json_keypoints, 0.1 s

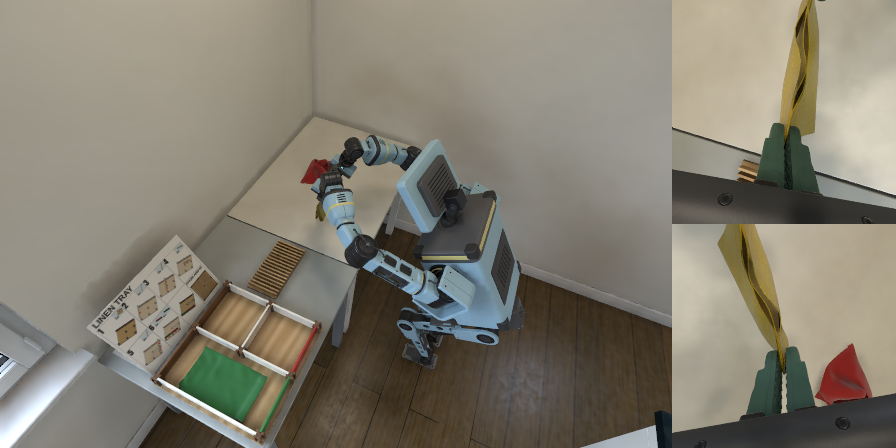R 688 -79 1032, 34 12 -93, 94 0 35, 6. L 684 54 1029, 33 -26 -91, -94 0 -35, 3. Base. Camera 167 1037 2191, 26 -59 -77, -89 -45 4
{"right": {"points": [647.1, -94.1, 1143.3, 675.9, -79.4, 1027.0, 700.7, -79.4, 1036.2]}, "left": {"points": [644.0, 85.2, 1137.6, 673.3, 54.1, 1024.9, 695.1, 54.1, 1032.9]}, "base": [0.0, 0.0, 0.000]}

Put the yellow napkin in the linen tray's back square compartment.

{"right": {"points": [646.6, -93.5, 1143.7, 675.5, -78.9, 1027.4, 700.1, -78.9, 1036.5]}, "left": {"points": [643.6, 85.7, 1138.0, 674.2, 54.5, 1025.7, 693.2, 54.6, 1032.7]}, "base": [2.9, 23.3, 0.000]}
